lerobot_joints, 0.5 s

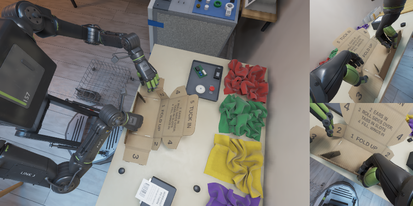R joints 35 16 -50 106 28 -96 68, 420 -2 848, -30 27 -92, 94 -9 -33, 0, tips 13 33 123, 20 43 121, 5 47 123, -12 47 122, -28 49 109. L joints 20 34 -18 110 59 -69 -11, 469 153 896, 5 -22 -97, -73 66 -18, 40, tips 15 -19 124, 22 -74 126, 4 -74 126, -13 -75 122, -28 -77 109. Torso joints 444. Base. Camera 565 -213 1615, -6 37 -93, 99 12 -1
{"right_j1.pos": 34.6, "right_j2.pos": 15.6, "right_j3.pos": -50.4, "right_j4.pos": 106.2, "right_j5.pos": 27.7, "right_j6.pos": -95.6, "right_j7.pos": 68.3, "right_grip.pos": 0, "right_thumb_x.pos": 12.9, "right_thumb_y.pos": 32.7, "right_thumb_z.pos": 122.7, "right_index_x.pos": 20.4, "right_index_y.pos": 43.4, "right_index_z.pos": 121.5, "right_middle_x.pos": 4.8, "right_middle_y.pos": 46.6, "right_middle_z.pos": 122.8, "right_ring_x.pos": -12.3, "right_ring_y.pos": 47.0, "right_ring_z.pos": 121.8, "right_little_x.pos": -27.6, "right_little_y.pos": 49.3, "right_little_z.pos": 109.4, "left_j1.pos": 19.7, "left_j2.pos": 34.2, "left_j3.pos": -18.0, "left_j4.pos": 110.1, "left_j5.pos": 59.2, "left_j6.pos": -69.4, "left_j7.pos": -11.5, "left_grip.pos": 42, "left_thumb_x.pos": 15.2, "left_thumb_y.pos": -19.1, "left_thumb_z.pos": 124.4, "left_index_x.pos": 21.5, "left_index_y.pos": -74.4, "left_index_z.pos": 125.6, "left_middle_x.pos": 4.4, "left_middle_y.pos": -74.5, "left_middle_z.pos": 125.6, "left_ring_x.pos": -12.6, "left_ring_y.pos": -74.7, "left_ring_z.pos": 121.6, "left_little_x.pos": -27.5, "left_little_y.pos": -76.8, "left_little_z.pos": 109.3, "t1.pos": 443.6, "forward.pos": 0.0, "left.pos": 0.0, "turn_left.pos": 0.0}

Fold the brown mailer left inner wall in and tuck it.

{"right_j1.pos": 34.2, "right_j2.pos": 15.7, "right_j3.pos": -50.5, "right_j4.pos": 105.7, "right_j5.pos": 27.7, "right_j6.pos": -95.2, "right_j7.pos": 68.2, "right_grip.pos": 0, "right_thumb_x.pos": 17.2, "right_thumb_y.pos": 66.6, "right_thumb_z.pos": 105.9, "right_index_x.pos": 18.6, "right_index_y.pos": 27.6, "right_index_z.pos": 111.6, "right_middle_x.pos": 4.7, "right_middle_y.pos": 43.6, "right_middle_z.pos": 120.8, "right_ring_x.pos": -12.5, "right_ring_y.pos": 45.4, "right_ring_z.pos": 121.6, "right_little_x.pos": -27.5, "right_little_y.pos": 49.2, "right_little_z.pos": 109.4, "left_j1.pos": 23.2, "left_j2.pos": 42.9, "left_j3.pos": -14.3, "left_j4.pos": 93.3, "left_j5.pos": 92.0, "left_j6.pos": -80.5, "left_j7.pos": -60.1, "left_grip.pos": 42, "left_thumb_x.pos": 14.8, "left_thumb_y.pos": -18.7, "left_thumb_z.pos": 124.4, "left_index_x.pos": 21.5, "left_index_y.pos": -74.4, "left_index_z.pos": 125.6, "left_middle_x.pos": 4.5, "left_middle_y.pos": -74.6, "left_middle_z.pos": 125.7, "left_ring_x.pos": -12.6, "left_ring_y.pos": -74.5, "left_ring_z.pos": 121.6, "left_little_x.pos": -27.1, "left_little_y.pos": -77.2, "left_little_z.pos": 108.7, "t1.pos": 443.4, "forward.pos": 0.0, "left.pos": 0.0, "turn_left.pos": 0.0}
